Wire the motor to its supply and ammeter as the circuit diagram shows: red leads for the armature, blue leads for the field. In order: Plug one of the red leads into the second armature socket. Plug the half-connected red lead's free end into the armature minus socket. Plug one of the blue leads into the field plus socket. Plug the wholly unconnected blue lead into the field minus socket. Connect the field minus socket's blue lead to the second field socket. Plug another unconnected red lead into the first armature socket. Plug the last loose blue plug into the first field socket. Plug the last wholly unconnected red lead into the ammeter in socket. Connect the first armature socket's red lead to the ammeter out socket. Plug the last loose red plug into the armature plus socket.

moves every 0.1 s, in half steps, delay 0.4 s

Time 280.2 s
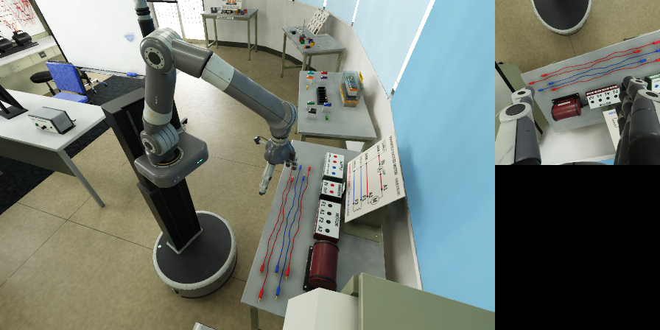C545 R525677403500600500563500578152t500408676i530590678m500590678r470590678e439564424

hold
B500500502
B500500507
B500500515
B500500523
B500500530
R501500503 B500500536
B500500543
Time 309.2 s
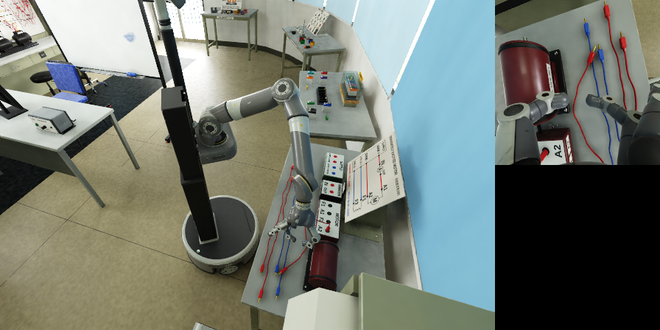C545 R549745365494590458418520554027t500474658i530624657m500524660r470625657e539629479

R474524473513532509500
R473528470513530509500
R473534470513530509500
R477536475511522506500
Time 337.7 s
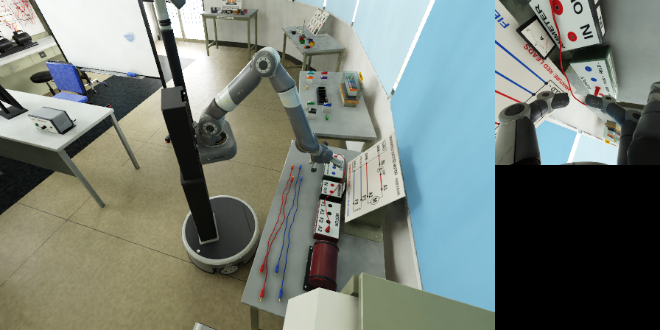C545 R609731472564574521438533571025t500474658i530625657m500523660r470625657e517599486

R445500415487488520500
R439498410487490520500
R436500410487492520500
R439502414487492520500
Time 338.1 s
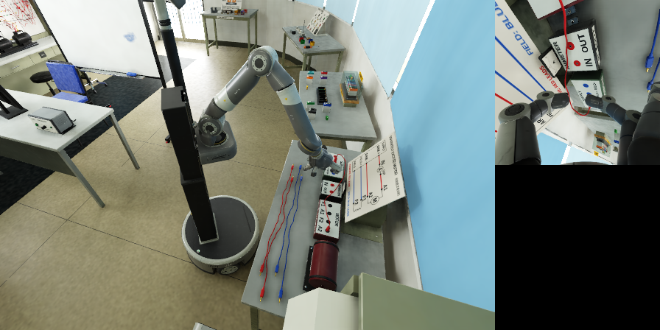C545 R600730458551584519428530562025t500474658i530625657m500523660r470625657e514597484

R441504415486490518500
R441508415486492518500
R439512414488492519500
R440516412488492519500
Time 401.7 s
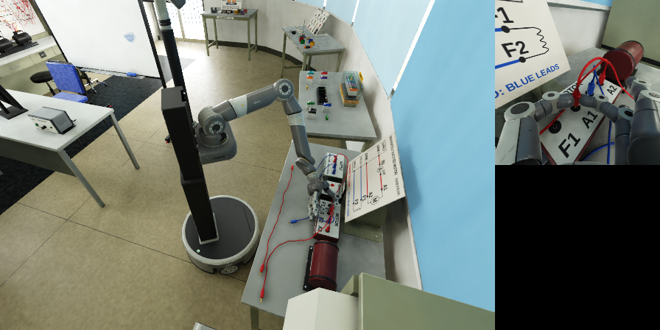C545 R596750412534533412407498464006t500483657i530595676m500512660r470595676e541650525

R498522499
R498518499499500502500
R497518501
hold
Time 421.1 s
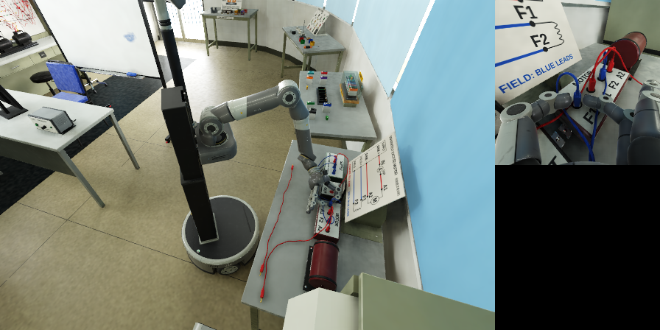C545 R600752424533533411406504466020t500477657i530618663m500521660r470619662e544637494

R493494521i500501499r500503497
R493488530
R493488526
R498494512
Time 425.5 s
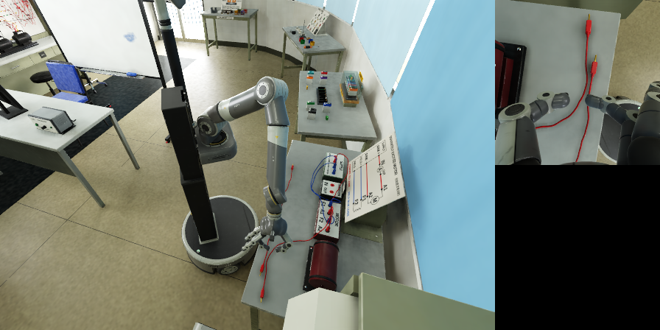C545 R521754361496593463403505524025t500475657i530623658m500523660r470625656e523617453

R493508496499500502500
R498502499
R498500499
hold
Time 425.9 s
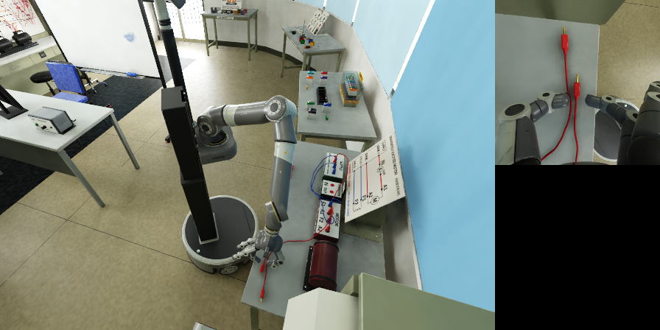C545 R511762351481593467406493533025t500475657i530623658m500523660r470625656e531633448

hold
hold
R502514501
R503526499
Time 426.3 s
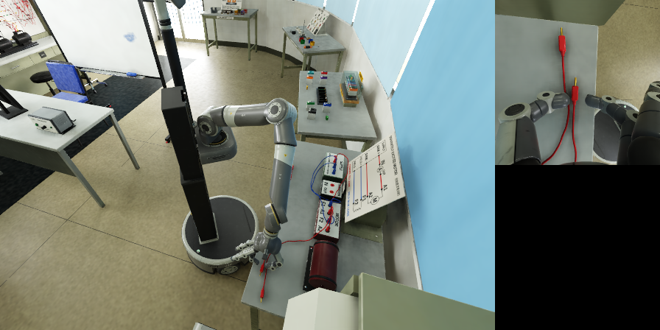C545 R510763351481592467406492533025t500475657i530623658m500523660r470625656e531634448

R500526500
R499522502
R501518503
R502514501
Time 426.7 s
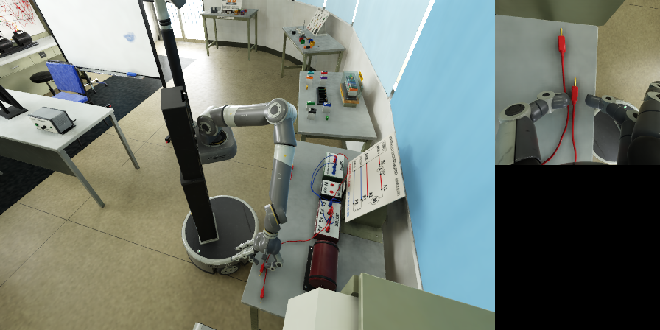C545 R510764351481592467406492533025t500475657i530623658m500523660r470625656e531635447

R500510500t500499501
R499508502t500498502
Rt500498503
Rt500497504
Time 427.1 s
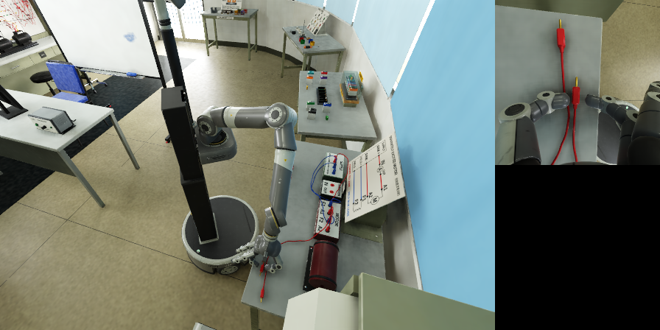C545 R510769351481592467406492533024t500475657i530623658m500523660r470625656e532638446

Rt500501503m500496500
Rt500502502
Rt500503502m500496501
R496510503m500496501
R495508502t500497502m500495500
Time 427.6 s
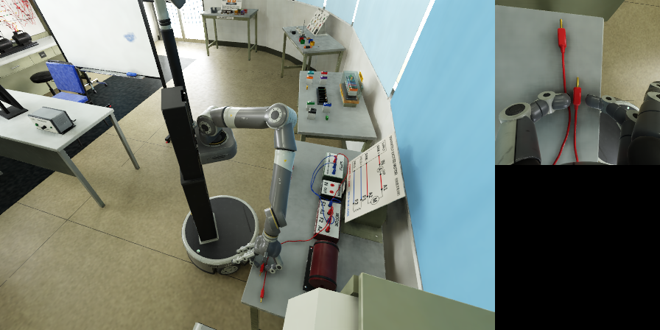C545 R510769350481592467406493533023t500476656i530623658m500523660r470625656e531638445

R495502502m500495500
R495496502m500495500
R495490502m500495500
R497484501m500495500
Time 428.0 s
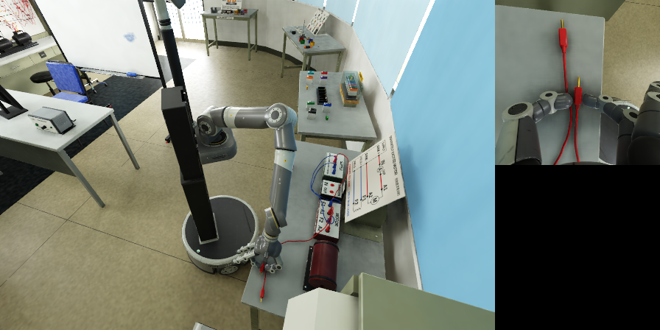C545 R511769350481592467406493533015t500480656i530623658m500518661r470625656e531638445

R498476499m500495499
R501474498m500495500
R502484501m500495500
Rt500504499i500501499m500498499r500499501
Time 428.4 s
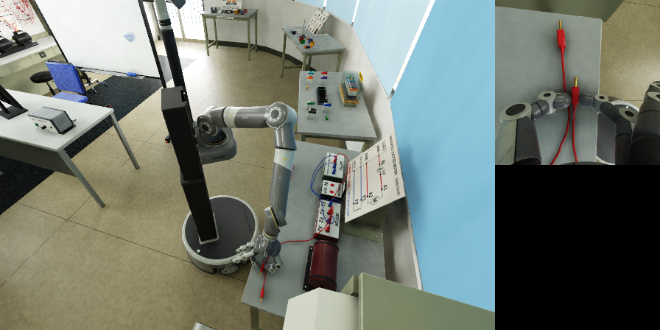C545 R510768351481592467406492533012t500476658i530623658m500512660r470625656e531637446

R500500500t500510497i500499501m500492495r500495504
Rt500508500i500501498m500501500r500500501
Rt500506501r500501499
Rt500505501
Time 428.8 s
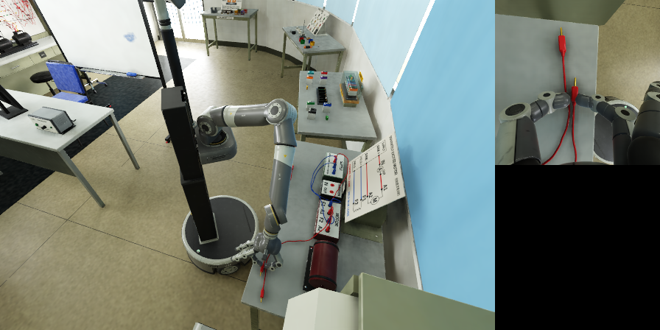C545 R510764351481592467406492533007t500476658i530623658m500506660r470625656e531635447

R500506500t500495500i500503497m500514501
R503518499t500490500i500503497m500517500
R503524499i500503497m500514500
R502520501t500494500i500503497
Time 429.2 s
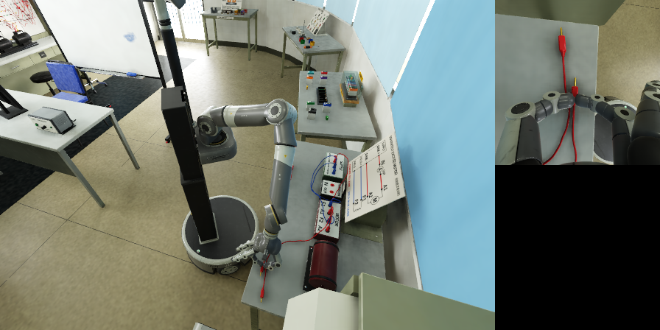C545 R510764351481592467406492533000t500484658i530620661m500506659r470624658e531635447

R500516500i500506494
R500514500
R500510500
R497508501
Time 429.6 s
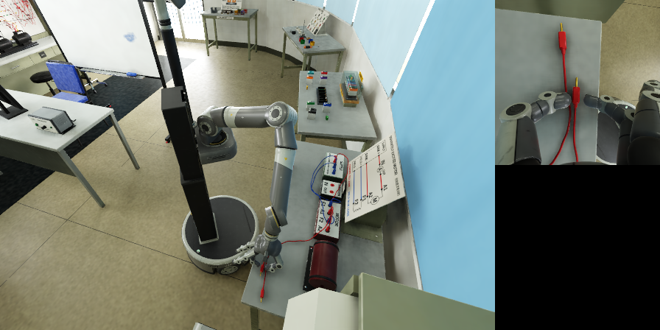C545 R510767350481592467406492533022t500476658i530618663m500521660r470624657e532637446

hold
Rt500498503
hold
Rt500504502m500495500
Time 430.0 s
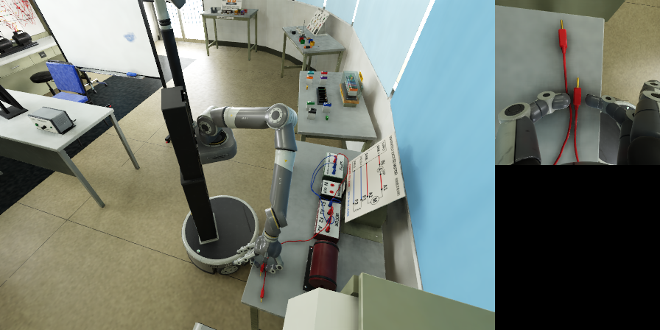C545 R511769350481592467406492533023t500476656i530619662m500523660r470624657e532639446

R496508503
R496510503m500495500
Rt500498502m500495500
R496504503t500496502m500495500
R497498501m500495500
R499492502m500495500
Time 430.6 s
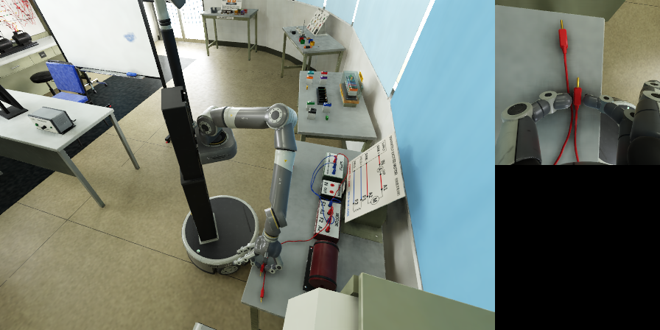C545 R511769350481592467406493533016t500479656i530619662m500519660r470624657e532639445

R500486500500502500500m500495500
R502478501m500495500
R501474503m500495500
R500480500m500495500
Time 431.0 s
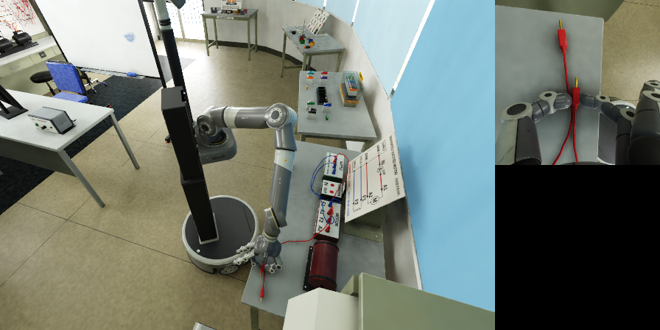C545 R510769350481592467406492533012t500478657i530619662m500513660r470624657e532638446

R500490500t500503500m500499500
Rt500507498i500504496m500495496r500498502
Rt500506500i500506495m500501500r500501500
Rt500507500m500501501
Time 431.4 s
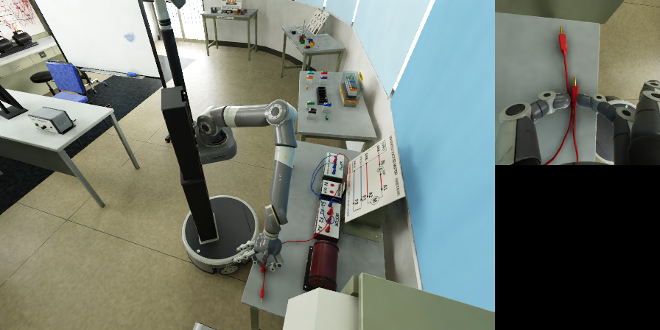C545 R511764351481592467406493534008t500476658i530619662m500507660r470624657e532636447

Rt500506501
Rt500506500
R498500499t500506500
Rt500506500r500501499
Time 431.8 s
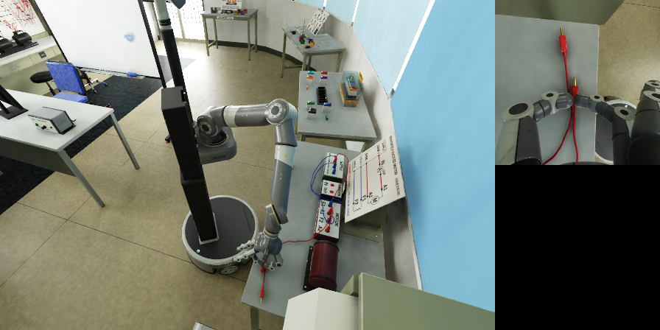C545 R511764351481592467406492534000t500481658i530620661m500505659r470625657e532635448

Rt500504497i500499500m500494496r500500499
R500500500t500508494i500496503m500485491r500497503
Rt500512491i500493506m500478485r500494505
Ri500493506m500479485r500495504
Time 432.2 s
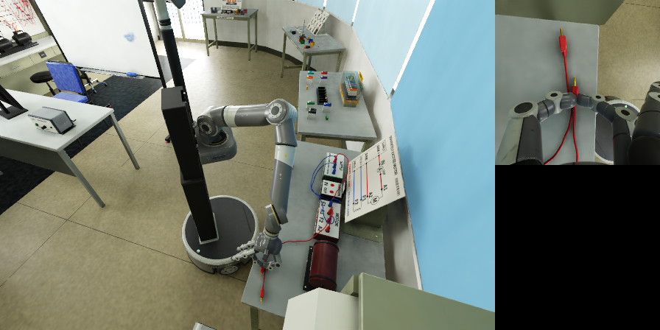C545 R510764350481592467406492534000t500487659i530624657m500507661r470624658e531635448

R501496498500496500500t500506495i500497502m500488491r500498502
R501494498500494500500t500495500i500503497m500504498r500504496
Rt500487501i500508493m500516501r500507493
R500498500t500487501m500517501r500505496
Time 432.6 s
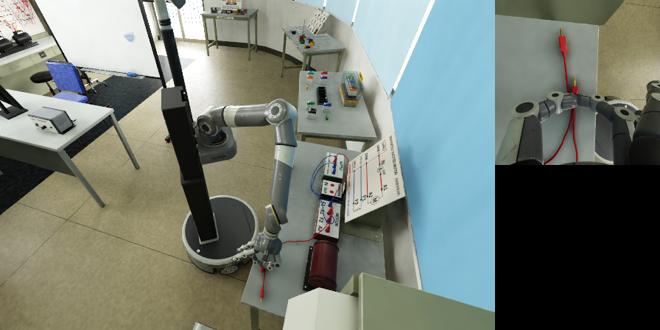C545 R510764350481592467406492534000t500489657i530620661m500506659r470618663e531635448

hold
Rr500505496
Rr500505496
hold
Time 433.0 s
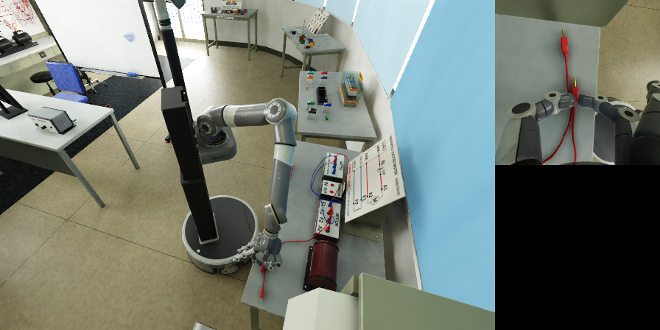C545 R510763350482592467405492531009t500482657i530622659m500514659r470618663e531634447

R502502501
R501512498500498500500r500502498
R501524498500496500500
R499526497
R500522500
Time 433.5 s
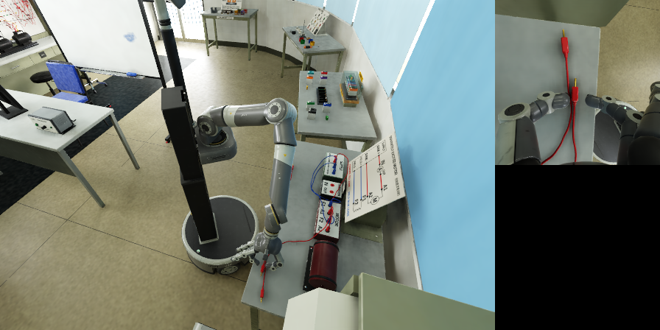C545 R511763350482592467405492531025t500475658i530624657m500523660r470623658e531634447

R500516500r500503497
R500514500
hold
R499506502
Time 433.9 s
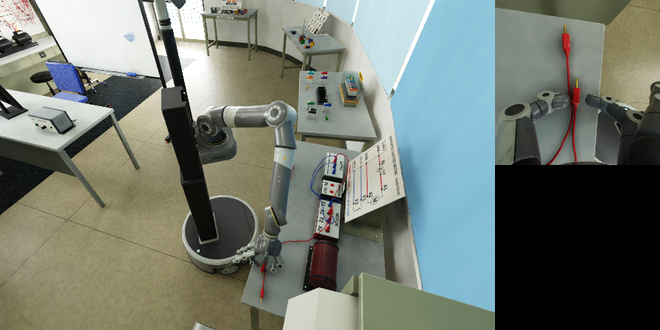C545 R511767350482592466405492529025t500475658i530624657m500523660r470623659e531637446

hold
R497504501
Rt500503501m500496500r500502498
R497506501t500504501m500495500
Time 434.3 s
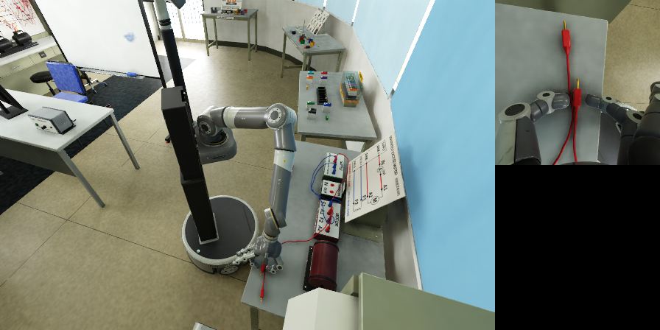C545 R511769350482592466405493530025t500475657i530624657m500523660r470622659e531638445

hold
Rt500503501m500495500
Rt500502501m500495500
R498506504t500502501m500495500
Rt500503501m500495500
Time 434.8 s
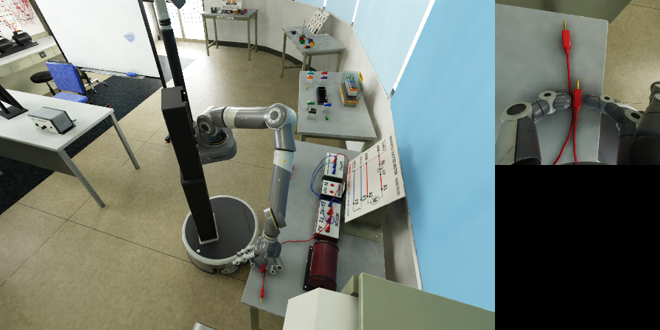C545 R511770349483592466405493530018t500478657i530624657m500520660r470622660e531638444

Rt500503501m500501500
Rt500499501m500499500
Rt500504498i500497503m500490495r500501499
Rt500509495i500494505m500482490r500498502
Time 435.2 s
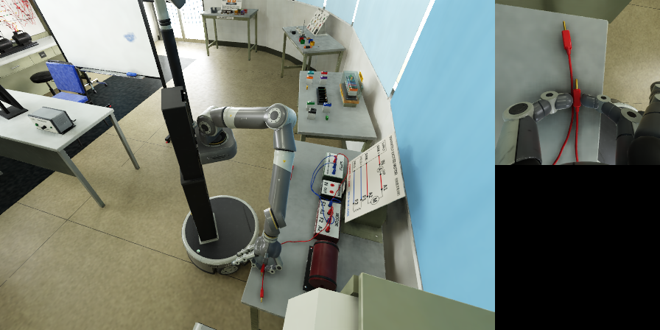C545 R511769349483592466405493530011t500480657i530624657m500515660r470621660e531638444

R498500504t500513493i500493506m500478486r500494505
R498494504i500492506r500492506
R500486500t500512494i500492506m500481488r500491506
R500478500t500508496i500492506m500485492r500492505
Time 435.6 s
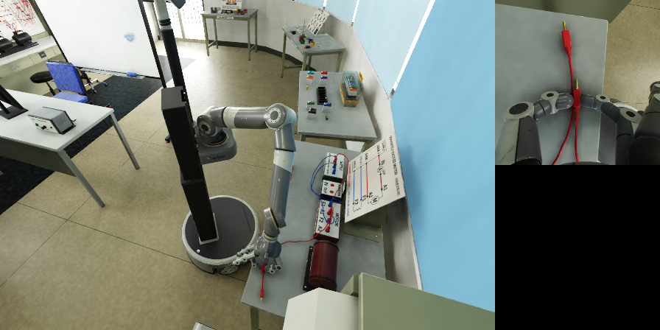C545 R511770349483592466405493530009t500481657i530623658m500513660r470621661e531638444

R500474500t500506498i500492505m500490495r500492505
R500474500i500492505m500489495r500492505
R500486500i500492505r500492505
R500496500i500492505r500494503
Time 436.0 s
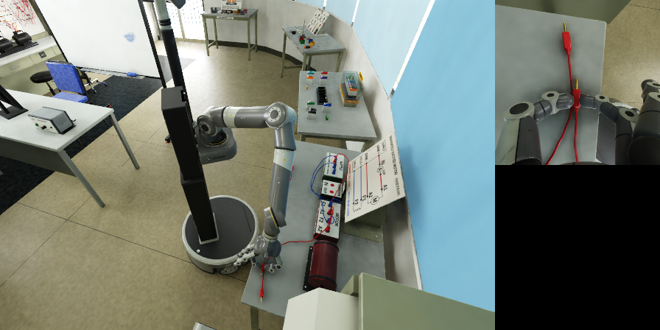C545 R511768350482592466405493530007t500482657i530613666m500513659r470611668e531637445

Ri500492504
hold
Ri500496502r500497501
R500496500i500497501r500496501
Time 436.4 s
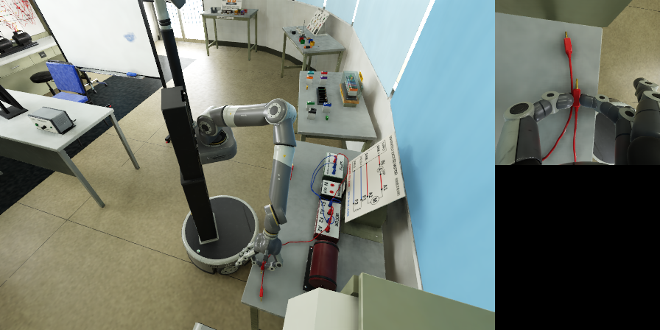C545 R511763350482592466405493530008t500481658i530604672m500513660r470602673e530634447

R507480508
R515458519503502499500
R528442537511506497500e493458530
R537438551521512495500t500508496m500487493r500500501
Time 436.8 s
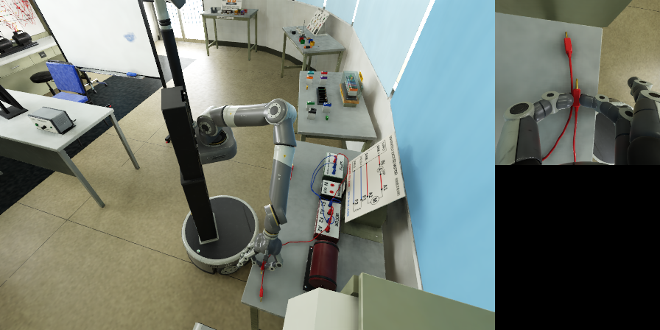C545 R511763350482592466405492530008t500481658i530597675m500513660r470597675e531634447

R541440555527516492500t500509495m500485492
R546446558531518489500t500510494m500483490
R549448562532518487500t500512494m500481489r500499500
R551452567532516487500t500513493m500479487
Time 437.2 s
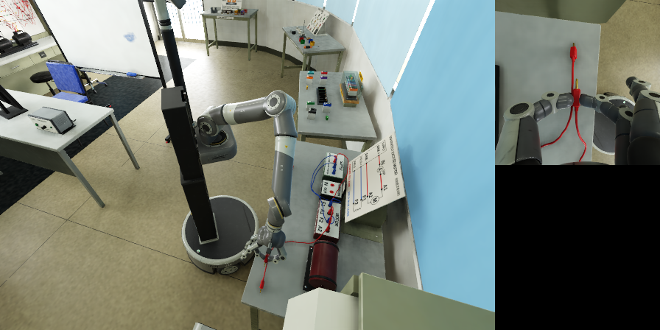C545 R515754356483595472406493532008t500481658i530595676m500513660r470595676e530628452

R555454572530516486500t500514492m500477485
R557454573528516485500t500514492
R558454571528516485500
R556456570526516484500
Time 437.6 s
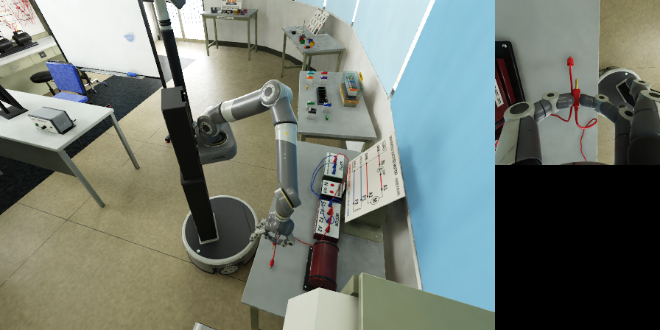C545 R526742370489599495410493543007t500482658i530595676m500512660r470595676e526619455

R561460570526516484500
R565466570527514483500
R567476571525516482500
R566486573525516479500
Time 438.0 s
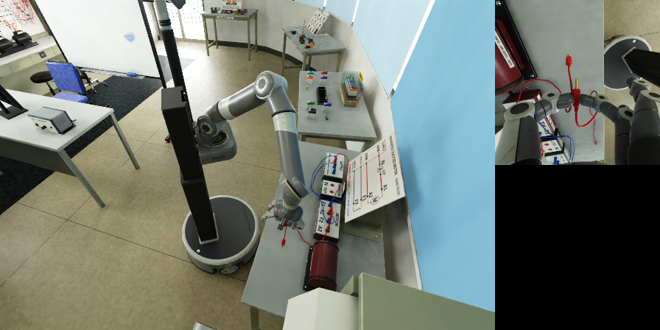C545 R538732386501599515415493553007t500482658i530595676m500512660r470595676e520611457

R567490575525516479500
R569494575525516479500
R572498574523516478500
R573500572522518475500
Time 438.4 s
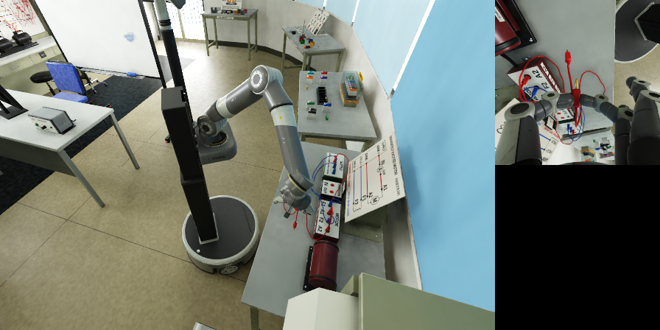C545 R553725402516594531421493561007t500482658i530595676m500512660r470595676e516606458

R571508571522518475500
R572518569519516476500
R572524569519516476500
R571526571520518474500
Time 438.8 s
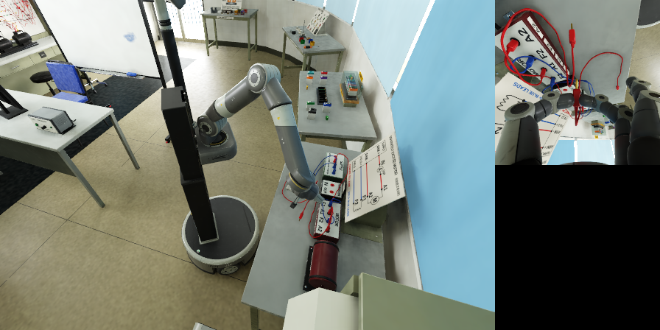C545 R569724419534584543428494570006t500483657i530595676m500512660r470595676e514603459

R570528566519520472500
R566530559517520471500
R562532555516520470500
R558534553515518472500
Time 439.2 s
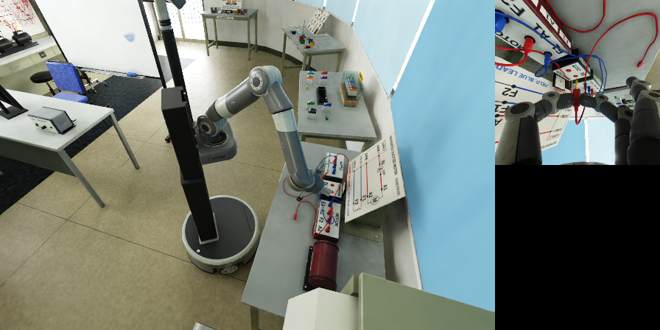C545 R585727434553569548437495577006t500483657i530595676m500512660r470595676e515605458

R556542552513516475500
R556550549510514480500
R542550536505508487500
R527540521501504494500
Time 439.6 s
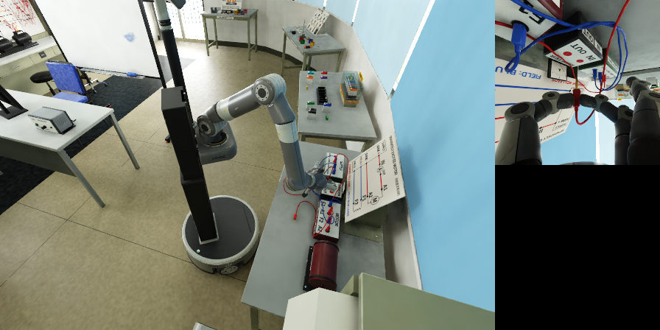C545 R600734448573550547447496585006t500483657i530595676m500512660r470595676e519612453

R512524511
R503510506t500512493i500499500m500479487r500499500
Rt500511495i500499501m500481489
R499502502t500508497i500497501m500486493r500497501
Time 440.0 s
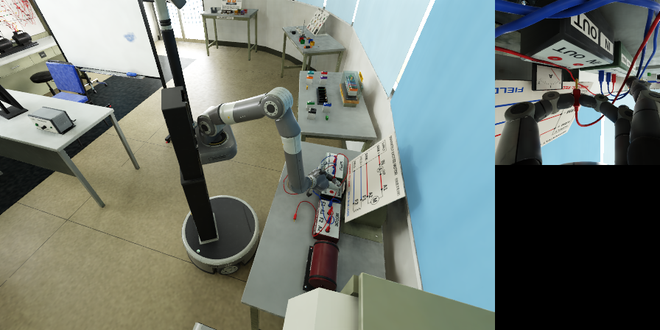C545 R611743457581538544453497588006t500483657i530595676m500512660r470595676e526624450

Rt500506497i500498501m500488494r500499501
Ri500499500
Rt500507497i500501500r500501500
hold
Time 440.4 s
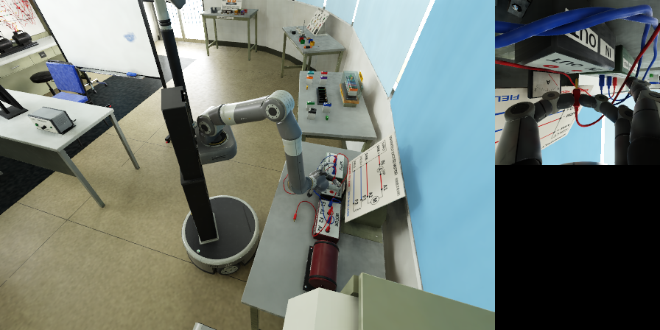C545 R612745458582538543454497589006t500483657i530594676m500512660r470593676e528627449

hold
R502506501
R502512501
R502514501i500501499r500501499
R501512498
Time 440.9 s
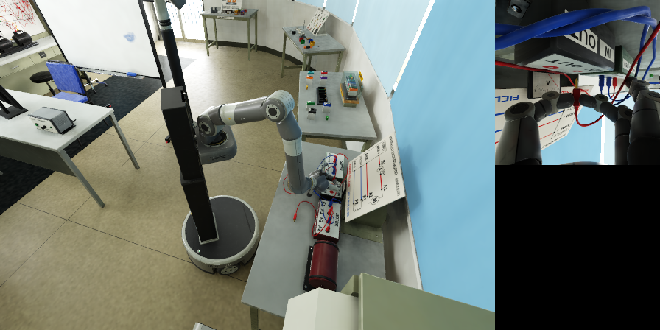C545 R612746458582538543454497589007t500482658i530593677m500512661r470593677e528627449

R500510500
R500510500
R500508500
R498508499
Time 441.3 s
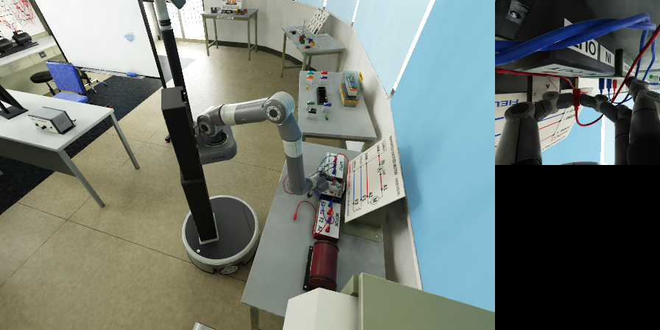C545 R612748458582538543454497589007t500482658i530593677m500512661r470593677e529629449

R499506502
Rt500508496m500487493
Rt500509495m500485491
Rt500511495m500483490
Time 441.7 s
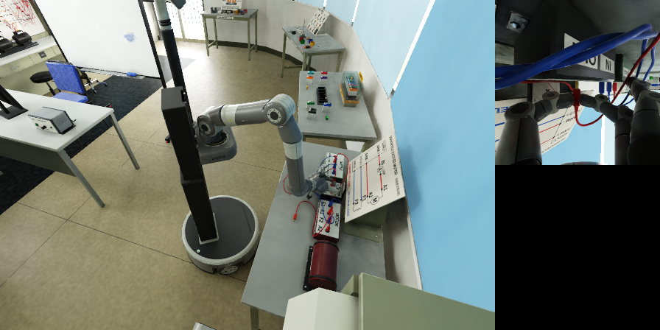C545 R612750458582538544454497589007t500482658i530594676m500512661r470594676e530631448

Rt500513493m500480487
R499508502t500514493m500478486
R499514502t500514492m500477485
R499520502
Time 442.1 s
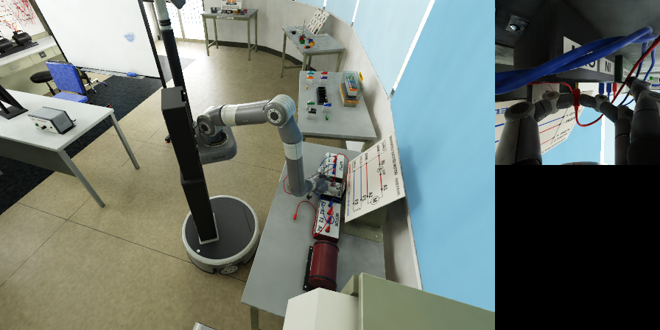C545 R612750458582537543454498589007t500482658i530594676m500512661r470594676e530631448

R499520502
R499520502
R499520502
R499518502
